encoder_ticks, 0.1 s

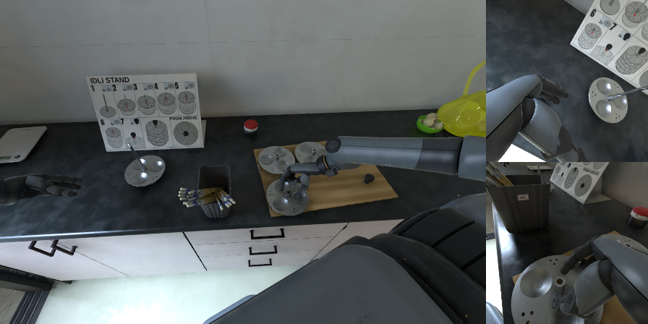R joints -15 90 -20 111 127 -31 -27, 381 -348 41, -24 44 -87, 93 36 -7, 22, tips 17 20 124, 26 73 125, 6 44 75, -13 41 66. L joints 57 71 -81 66 -40 48 -160, 625 273 149, -22 -79 -57, -81 -18 56, 96, tips 17 13 122, 29 -106 123, 6 -107 125, -18 -107 121. Torso joints 755. Camera 119 -34 655, 57 -28 -77, -44 -90 0
1876,3073,1820,3317,3493,1692,1737,22,17,20,124,26,73,125,6,44,75,-13,41,66,2696,2860,1123,2800,1597,2591,232,96,17,13,122,29,-106,123,6,-107,125,-18,-107,121,755

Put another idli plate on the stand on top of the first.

1868,3077,1822,3325,3495,1700,1737,22,17,20,124,26,73,125,6,44,75,-13,41,66,2696,2860,1123,2800,1597,2591,232,96,17,13,122,29,-106,123,6,-107,125,-18,-107,121,755
